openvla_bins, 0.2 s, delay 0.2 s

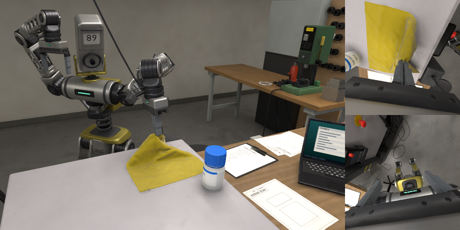R -496 -194 1103, -2 93 37, -94 -14 30, 110. L -49 55 863, 9 95 29, -44 -22 87, 2. Camera 473, 2 -93 -37

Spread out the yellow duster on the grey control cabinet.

128 128 128 128 128 128 255 140 143 109 106 130 122 0
